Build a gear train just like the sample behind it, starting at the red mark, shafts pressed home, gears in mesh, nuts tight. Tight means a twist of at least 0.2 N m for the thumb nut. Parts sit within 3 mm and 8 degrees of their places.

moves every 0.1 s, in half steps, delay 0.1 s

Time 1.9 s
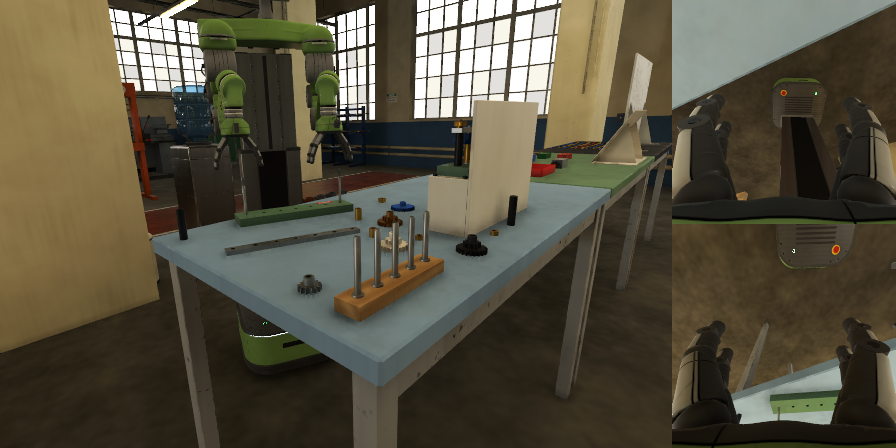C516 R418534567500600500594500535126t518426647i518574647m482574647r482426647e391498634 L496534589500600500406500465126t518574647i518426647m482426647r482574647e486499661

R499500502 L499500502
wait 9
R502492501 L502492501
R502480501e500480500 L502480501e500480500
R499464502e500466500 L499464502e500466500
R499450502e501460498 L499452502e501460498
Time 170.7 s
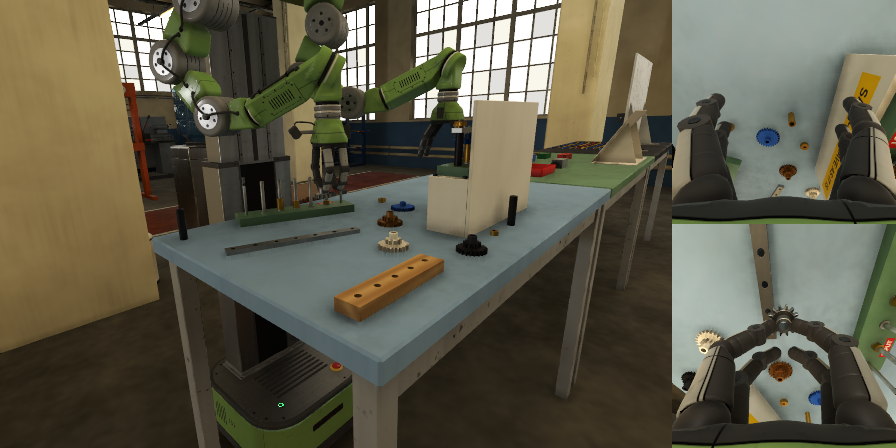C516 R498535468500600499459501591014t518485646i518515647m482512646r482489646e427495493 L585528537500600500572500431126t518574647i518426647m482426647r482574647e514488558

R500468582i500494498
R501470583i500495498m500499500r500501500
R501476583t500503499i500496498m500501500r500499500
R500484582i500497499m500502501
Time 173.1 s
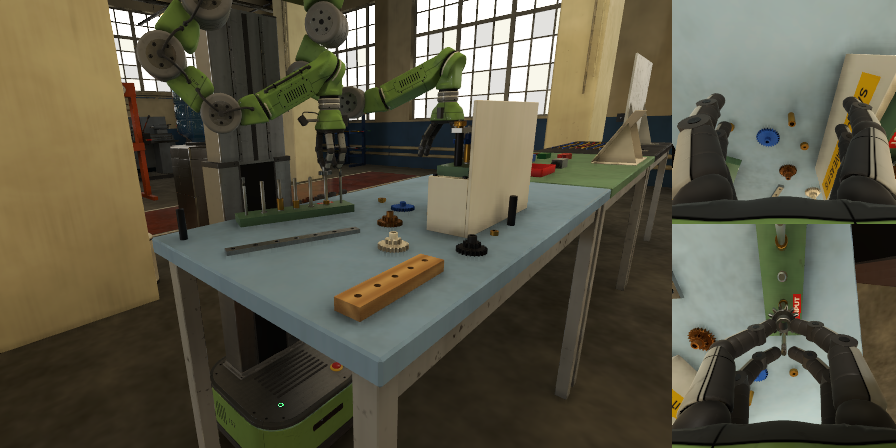C516 R498531516500600500459500591014t518485647i518515647m482512646r482488646e429495493 L585528537500600500572500431126t518574647i518426647m482426647r482574647e514488558

Rt500502499
Ri500498499m500501500r500499500
hold
hold
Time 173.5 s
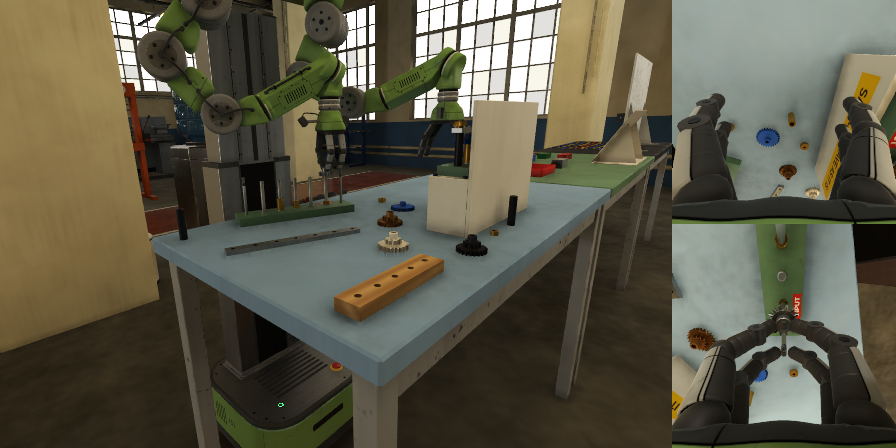C516 R498531517500600500459500591014t518485647i518515647m482512646r482488646e429495493 L585528537500600500572500431126t518574647i518426647m482426647r482574647e514488558

hold
hold
R497498498
Ri500497499
R497500500
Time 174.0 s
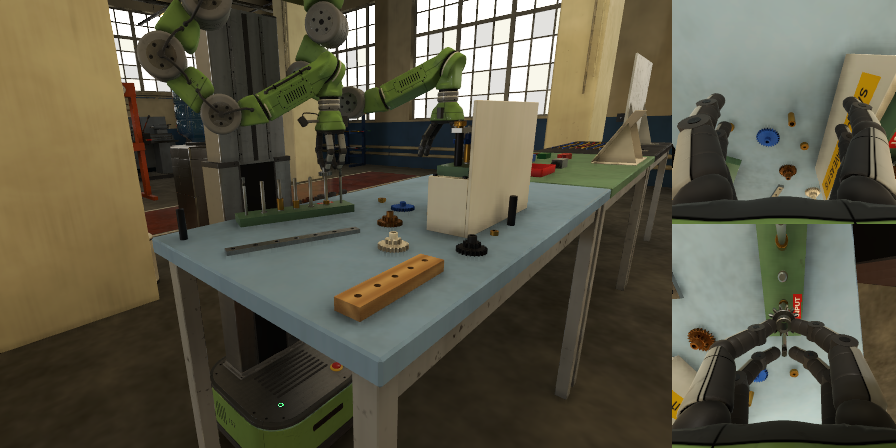C516 R498531516500600500459500591014t518485647i518515647m482513646r482488646e429495493 L585528537500600500572500431126t518574647i518426647m482426647r482574647e514488558

hold
hold
hold
R499498502
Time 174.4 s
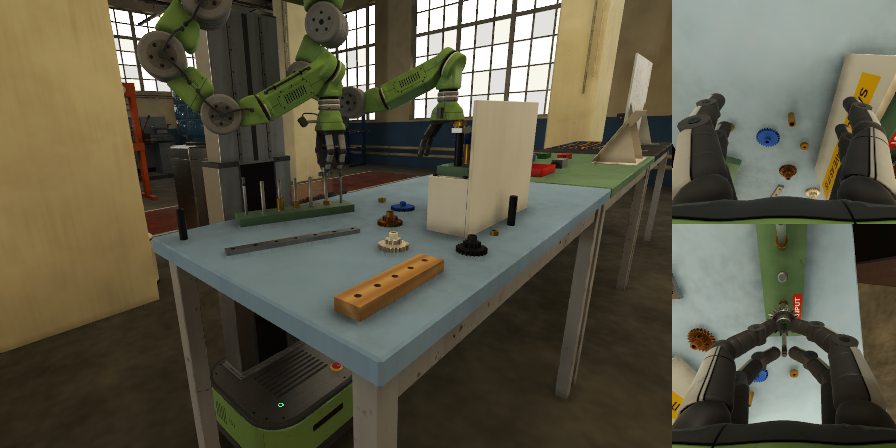C516 R498531516500600500459500591014t518485647i518515647m482513646r482488646e429495493 L585528537500600500572500431126t518574647i518426647m482426647r482574647e514488558

R499502502
R497504500
R497506500
R497506500
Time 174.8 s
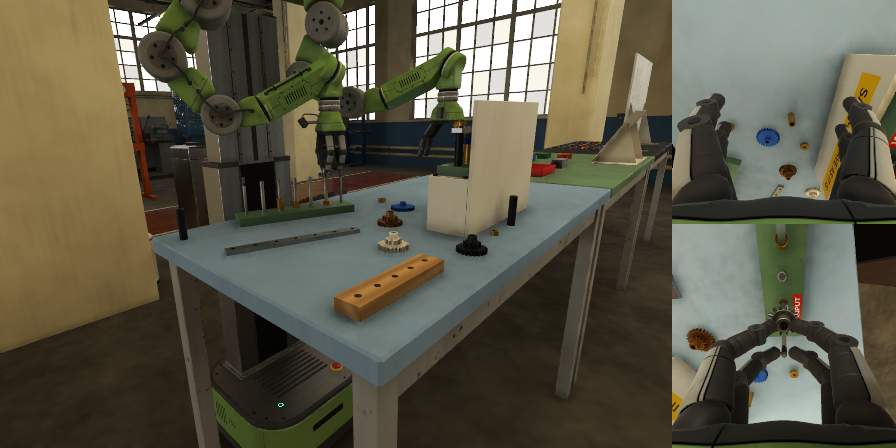C516 R498532516500600500459500591014t518485647i518515647m482513646r482488646e429496493 L585528537500600500572500431126t518574647i518426647m482426647r482574647e514488558

R497506500
R497506500r500501500
R497512500
R497520500
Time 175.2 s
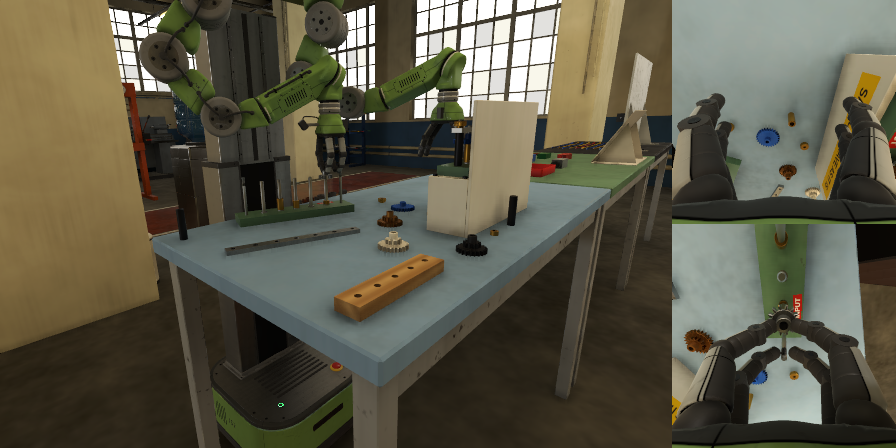C516 R498535516500600500459500591014t518485647i518515647m482513646r482488646e429498493 L585528537500600500572500431126t518574647i518426647m482426647r482574647e514488558

R497526500
R497532500
R497536500r500499500
R497536500
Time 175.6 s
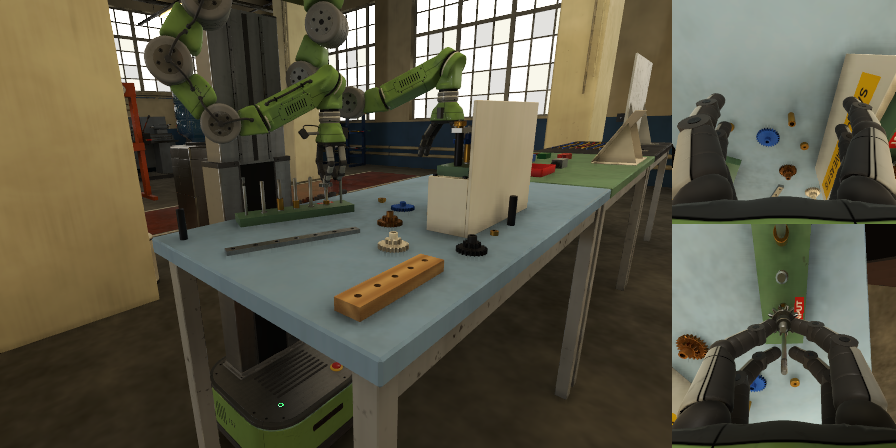C516 R498541517500600500459500591014t518485647i518515647m482513646r482488646e428502493 L585528537500600500572500431126t518574647i518426647m482426647r482574647e514488558

R497536500
R497534500
R497528500r500501500
R497520500i500497499m500499500
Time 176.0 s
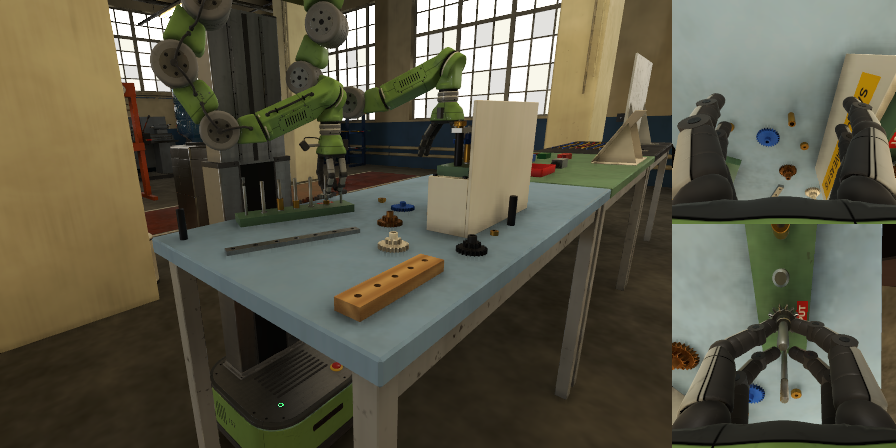C516 R498549516499600500459500591014t518485647i518515647m482513646r482488646e427506492 L585528537500600500572500431126t518574647i518426647m482426647r482574647e514488558

R497510500
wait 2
R497500500i500498500
Rt500501500i500499500
Rt500499500i500501500m500501500r500499500
Rt500498500i500501500m500502500r500498500
Rt500498500i500502500m500503500r500497500
Rt500497500i500503500m500504500r500497500
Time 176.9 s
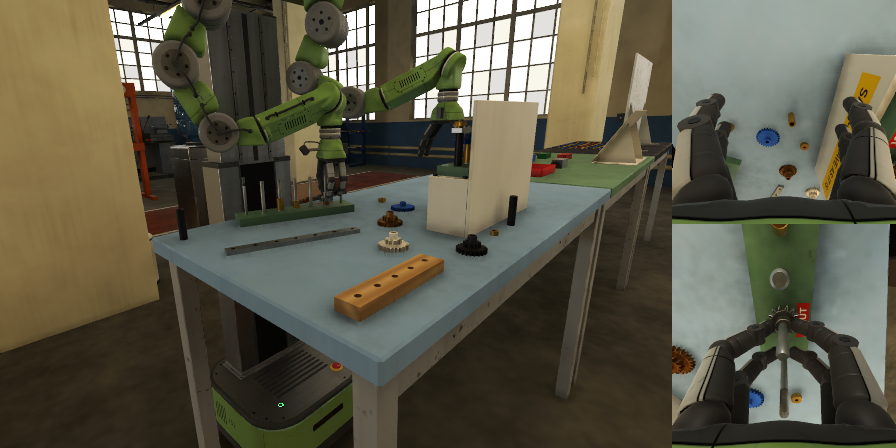C516 R498550517500600500459500591017t518483647i518516647m482513646r482487646e427506492 L585528537500600500572500431126t518574647i518426647m482426647r482574647e514488558

Rt500495500i500506500m500507500r500492500
Rt500494500i500506500m500508501r500491501
hold
Rr500496500
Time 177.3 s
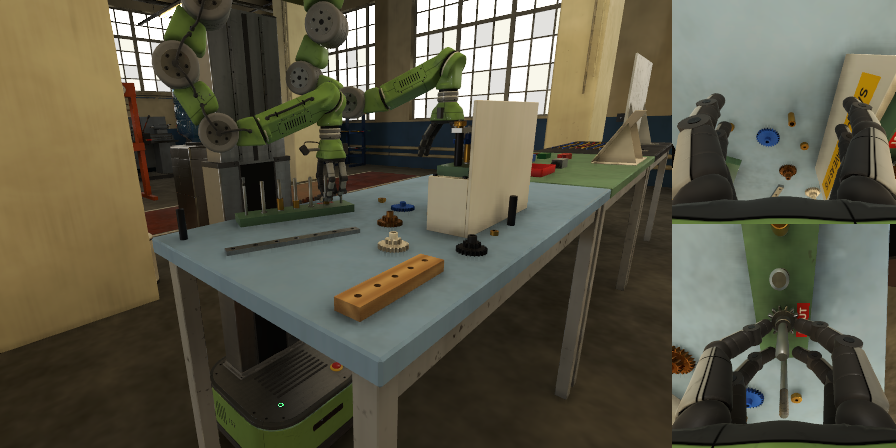C516 R498550517500600500459500591028t518477647i518522647m482521647r482479647e427506492 L585528537500600500572500431126t518574647i518426647m482426647r482574647e514488558

Rm500502500
hold
R497498500
R497488500
R497474500
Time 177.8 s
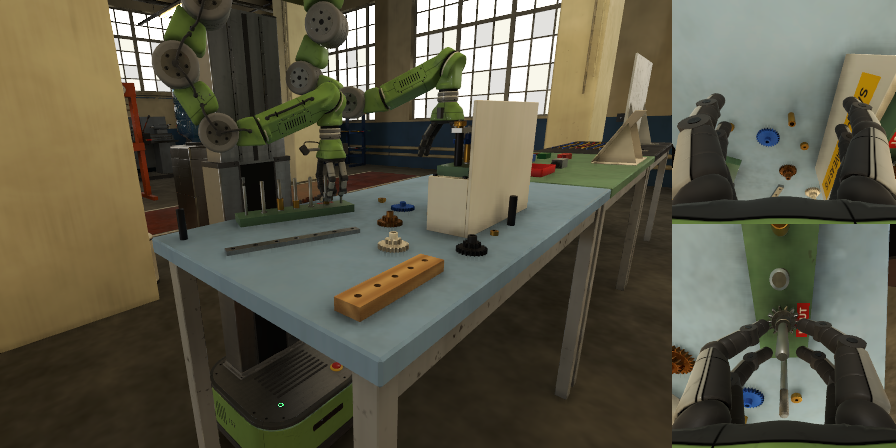C516 R498549517500600500459500591030t518477647i518523647m482523647r482478646e427506492 L585528537500600500572500431126t518574647i518426647m482426647r482574647e514488558

R497458500
R497446500
R498438499
R498438496
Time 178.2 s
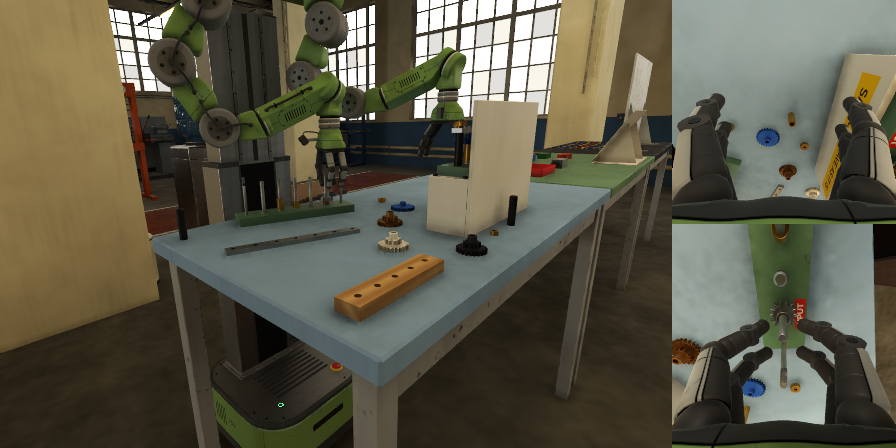C516 R498539516500600500459500591030t518477647i518523647m482523647r482478646e428501493 L585528537500600500572500431126t518574647i518426647m482426647r482574647e514488558

R498444486500506500500
R497456470500512500500
R495472442499520502500
R495484419499528502500
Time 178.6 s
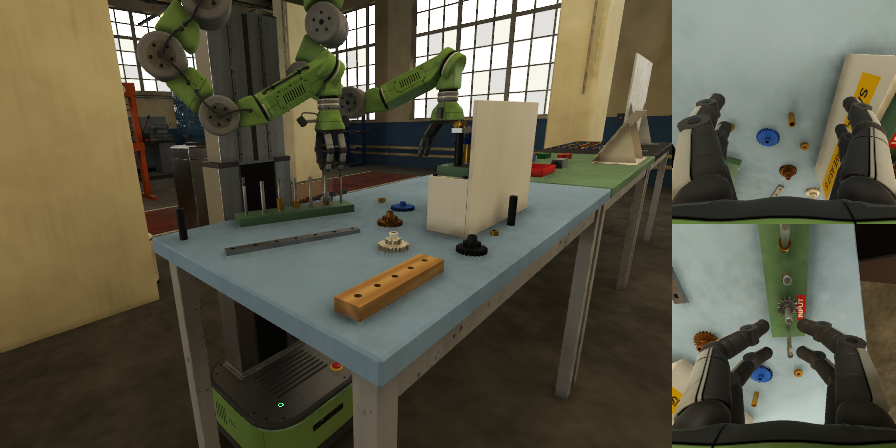C516 R498529512500600501464499593030t518477647i518523647m482523647r482478646e427494492 L585528537500600500572500431126t518574647i518426647m482426647r482574647e514488558

R495492409500532500500
R490496408498534499500
R482498420497536500500
R472498433497536500500
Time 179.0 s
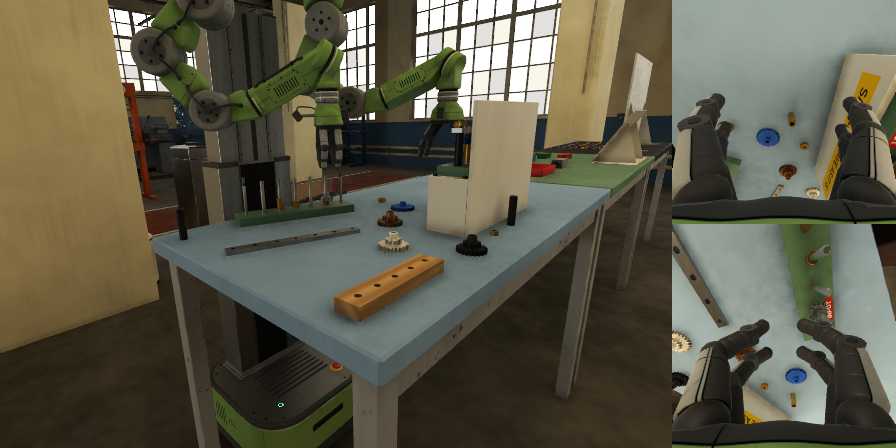C516 R496528491500600501491499600030t518477647i518523647m482523647r482478646e424493493 L585528537500600500572500431126t518574647i518426647m482426647r482574647e514488558

R465498442498534499500
R459500448497534500500
R459500450499536502500
R459500450499536502500
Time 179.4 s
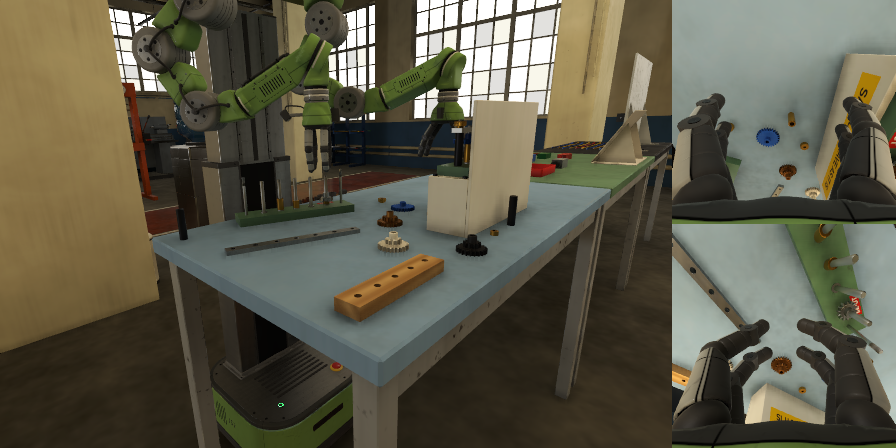C516 R488527478501600501517499598030t518477647i518523647m482523647r482478646e418493495 L585528537500600500572500431126t518574647i518426647m482426647r482574647e514488558

R459500450499534502500
R459500450497534500500
R459500450497534500500
R461500452499534502500
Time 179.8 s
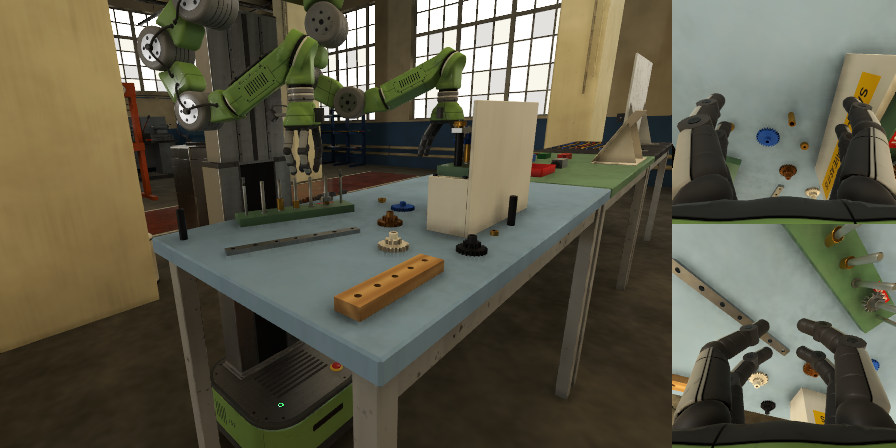C516 R480527467501600500542499591030t518477647i518523647m482523647r482478646e415493499 L585528537500600500572500431126t518574647i518426647m482426647r482574647e514488558

R461498452499534502500
R462500454499534502500
R467500461500528500500
R474500468500522500500
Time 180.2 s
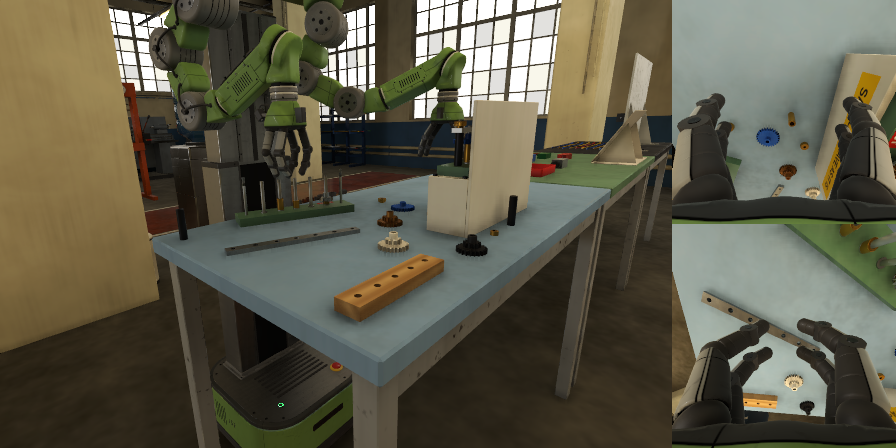C516 R473527459500600501561499579030t518477647i518523647m482523647r482478646e416493503 L585528537500600500572500431126t518574647i518426647m482426647r482574647e514488558

R481500476497516500500
R487500483497512500500
R493498492
hold
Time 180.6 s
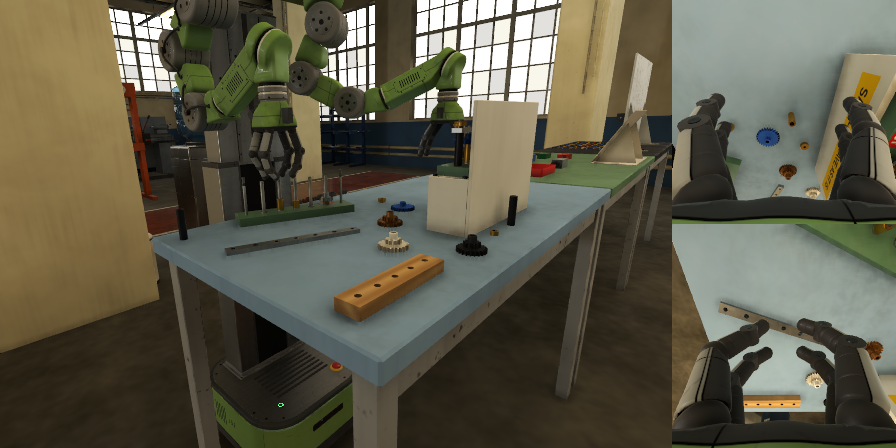C516 R469527454501600500569499572030t518477647i518523647m482523647r482478646e417493503 L585528537500600500572500431126t518574647i518426647m482426647r482574647e514488558

R497500500
hold
hold
B495500500
B486500500
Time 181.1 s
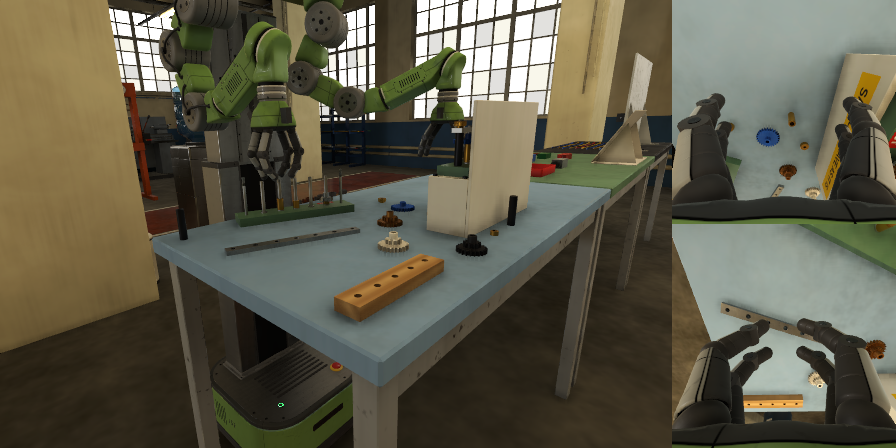C516 R469527454501600500569500572030t518477647i518523647m482523647r482478646e417493504 L585528537500600500572500431126t518574647i518426647m482426647r482574647e514488559

B475501500
B465501500
B456501500
B449501500
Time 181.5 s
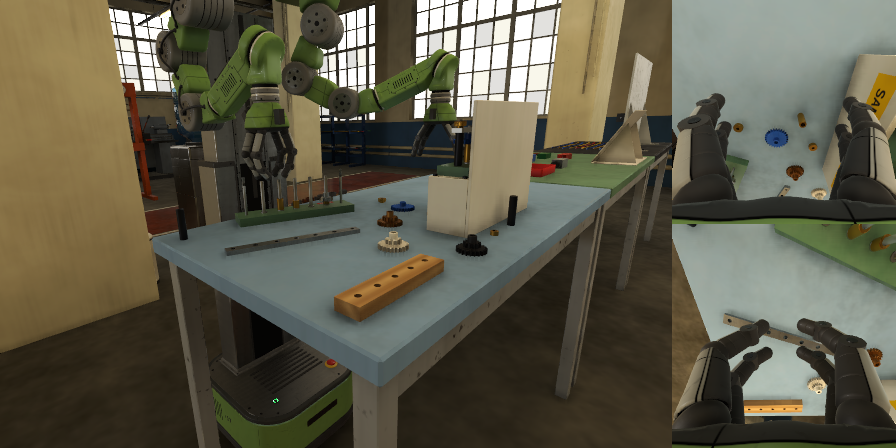C516 R461527462500600500569500572030t518477647i518523647m482523647r482478646e406493514 L577528545500600501572501431126t518574647i518426647m482426647r482574647e503488569

B443501500
B439501500
B436501500
B435501500
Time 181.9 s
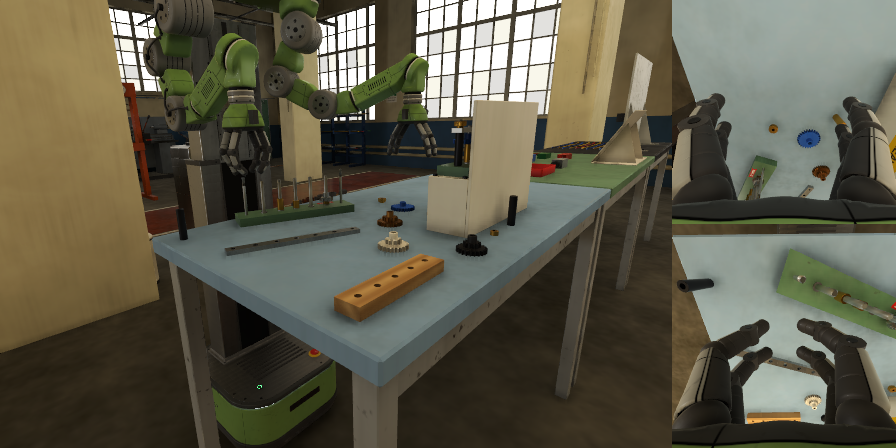C516 R443527480501600500569500572030t518477647i518523647m482523647r482478646e389493532 L559527564500600500572500431126t518574647i518426647m482426647r482574647e486488587

B434501500
B436502500
B440502500
B446501500
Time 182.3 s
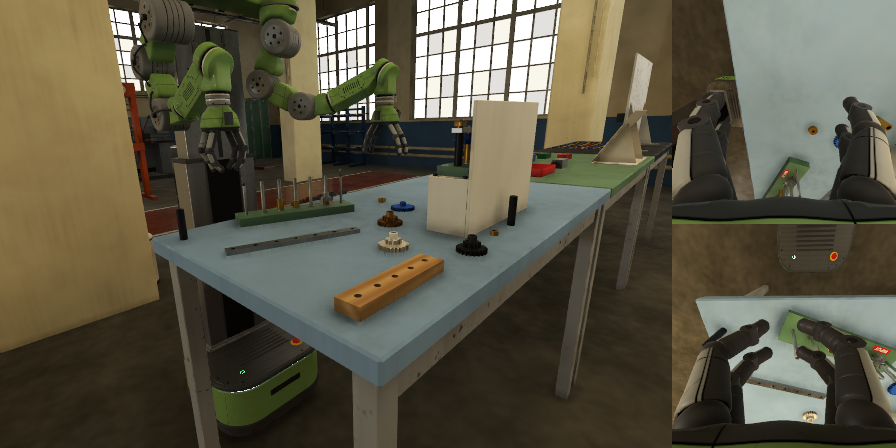C516 R421527502501600500569500572030t518477647i518523647m482523647r482478646e369493552 L537527586500600500572500431126t518574647i518426647m482426647r482574647e467488607

B453501500
B461501500
B470500500
B480500500
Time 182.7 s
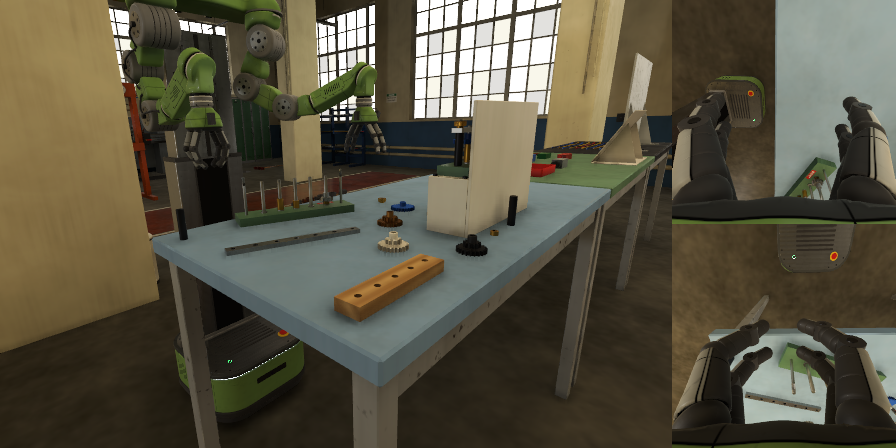C516 R410527514501600500569500572030t518477647i518523647m482523647r482478646e357493564 L526527598500600500572500431126t518574647i518426647m482426647r482574647e454488619

B490500500
B498499501
B500496503
B499492505
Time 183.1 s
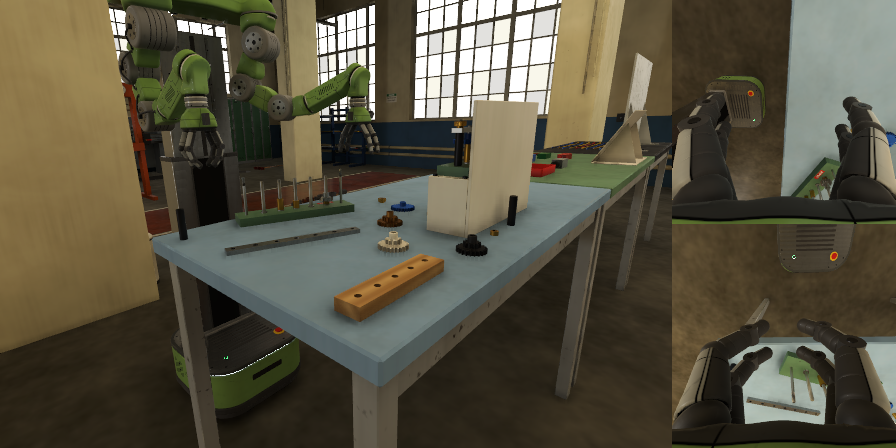C516 R408527516501600500569500572030t518477647i518523647m482523647r482478646e355493565 L523528600500600500572500431126t518574647i518426647m482426647r482574647e452488621

B498487508
B498483512
B497479515
B496475517
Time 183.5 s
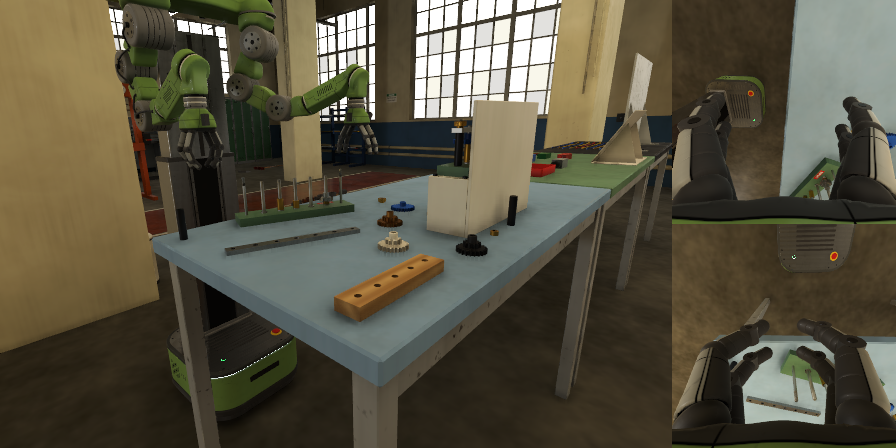C516 R405527512501600500567500575030t518477647i518523647m482523647r482478646e351493560 L518528600500600500575500433126t518574647i518426647m482426647r482574647e446488619

B496471519
B496468522
B496464525
B495460528
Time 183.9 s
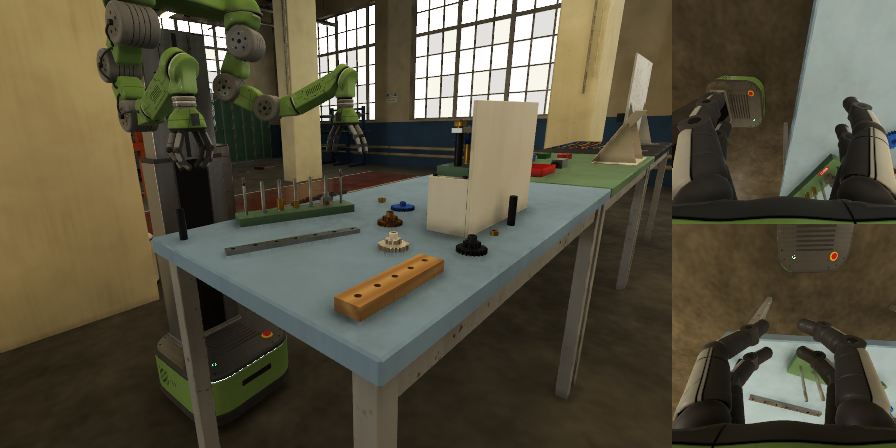C516 R400527505500600500562500579030t518477647i518523647m482523647r482478646e343493549 L507528600500600500579500438126t518574647i518426647m482426647r482574647e434488614

B495457530
B495454531
B494450534
B494447536
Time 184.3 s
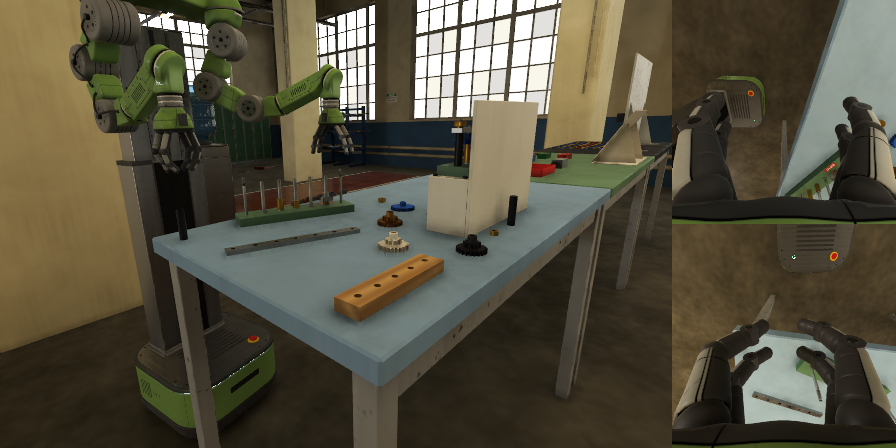C516 R394527494500600500554500584030t518477647i518523647m482523647r482478646e333493532 L492528599500600500584500446126t518574647i518426647m482426647r482574647e418488605

B494445538
B494443539
B493440541
B493437543
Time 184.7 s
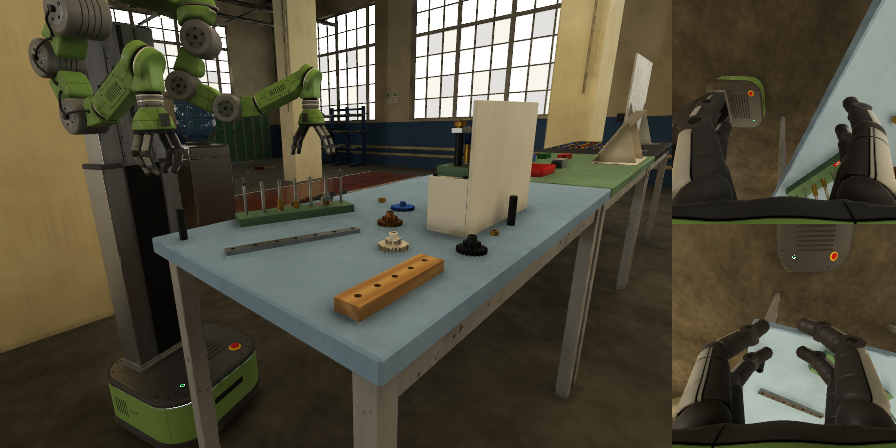C516 R389527481501600500545500589030t518477647i518523647m482523647r482478646e323493510 L475528596500600500589500455126t518574647i518426647m482426647r482574647e399488593

B493435545
B493434545
B493433546
B493432547
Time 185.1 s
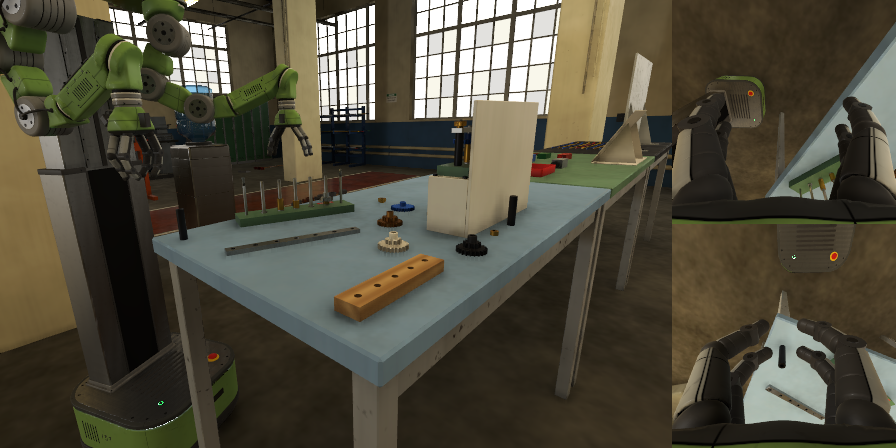C516 R384527464501600500533500595030t518477647i518523647m482523647r482478646e315493484 L454527589500600500594500467126t518574647i518426647m482426647r482574647e379488576

B493430548
B492429549
B492429549
B493428549
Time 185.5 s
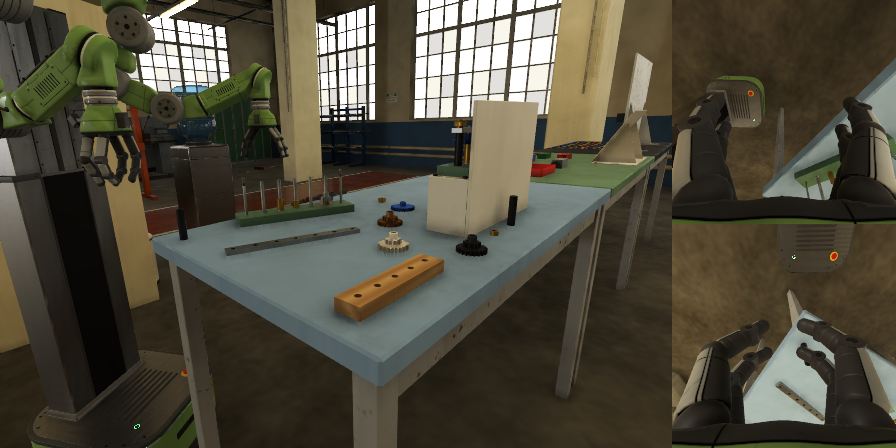C516 R382527445501600500519500598030t518477647i518523647m482523647r482478646e311493454 L433528579500600500598500481126t518574647i518426647m482426647r482574647e360488555

B493428549
B493429549
B493429549
B493429549
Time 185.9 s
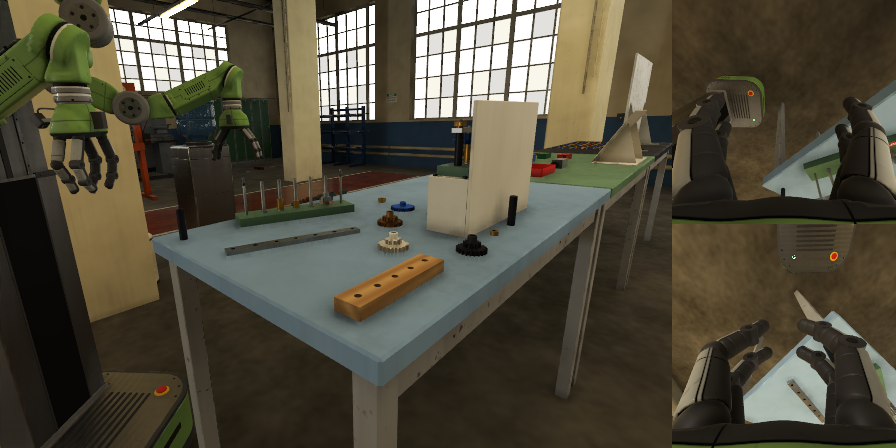C516 R382527425501600500504500600030t518477647i518523647m482523647r482478646e310493424 L413527565500600500600500496126t518574647i518426647m482426647r482574647e345488531

B492430548
B492432547
B493433546
B493434545
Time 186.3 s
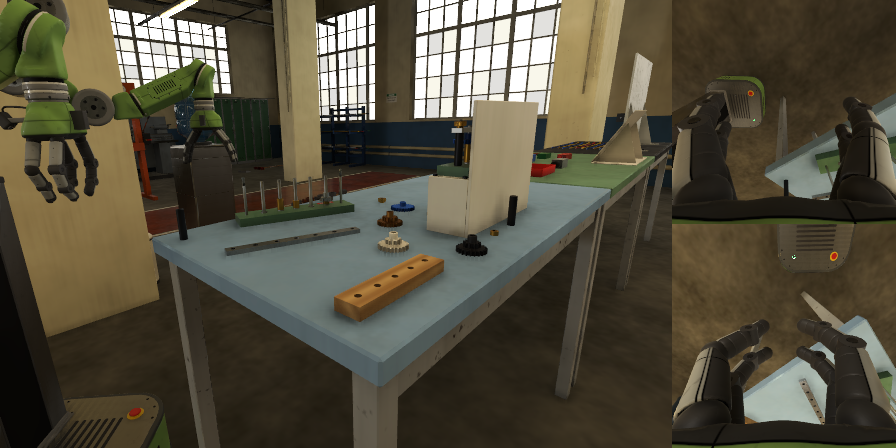C516 R385527404501600500488500599030t518477647i518523647m482523647r482478646e314493396 L394527547500600500599500512126t518574647i518426647m482426647r482574647e333488506

B493436544
B493438542
B494440541
B494442540
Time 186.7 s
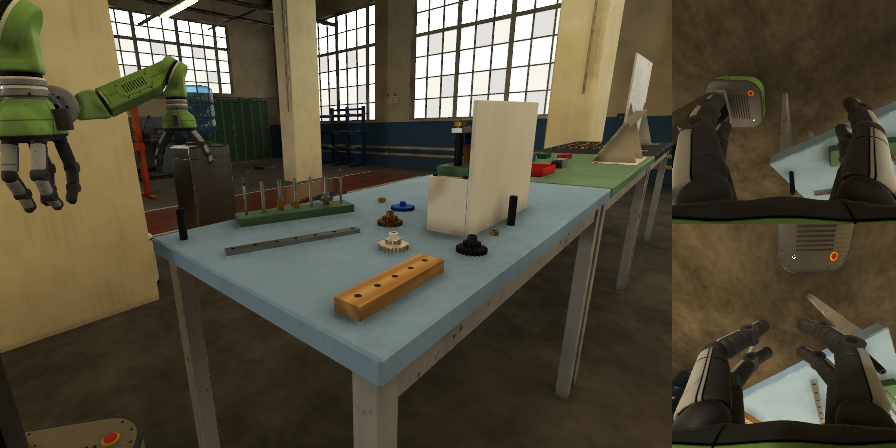C516 R390527390500600500477500597030t518477647i518523647m482523647r482478646e321493370 L382527533500600500597500523126t518574647i518426647m482426647r482574647e326488482

B494446538
B494449535
B494451534
B494454531
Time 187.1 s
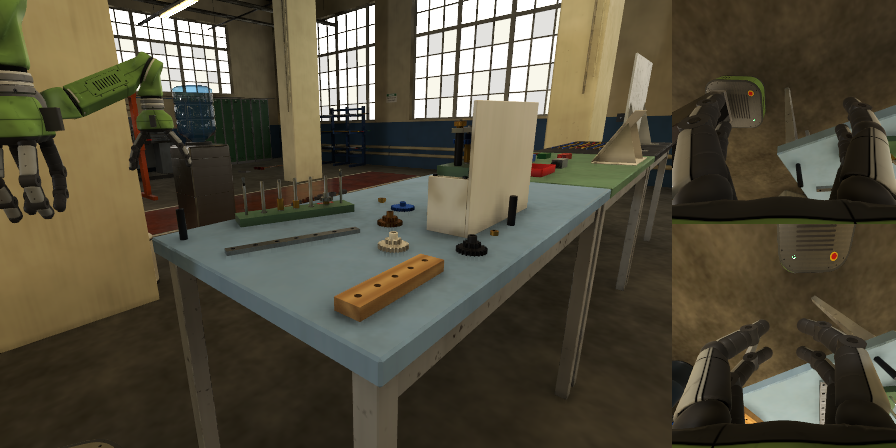C516 R397527375500600501465500594030t518477647i518523647m482523647r482478646e330493350 L371527516500600500594500535126t518574647i518426647m482426647r482574647e322488461

B495457529
B496461527
B496464525
B496468522
